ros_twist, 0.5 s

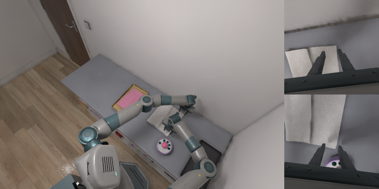R 583 43 61, -1 7 -100, 20 -98 -7, 46. L 814 87 60, 9 9 -99, 20 -98 -8, 46. Base. Camera 146 -182 1283, 34 44 -83, 78 -63 -1

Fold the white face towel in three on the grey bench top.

right_twist: {linear: {x: -0.007, y: -0.002, z: -0.047}, angular: {x: 0.00, y: 0.00, z: 0.00}}
right_gripper: {position: 0.046}
left_twist: {linear: {x: 0.002, y: 0.000, z: -0.047}, angular: {x: 0.00, y: 0.00, z: 0.00}}
left_gripper: {position: 0.046}
cmd_vel: {linear: {x: 0.000, y: 0.000}, angular: {z: 0.000}}
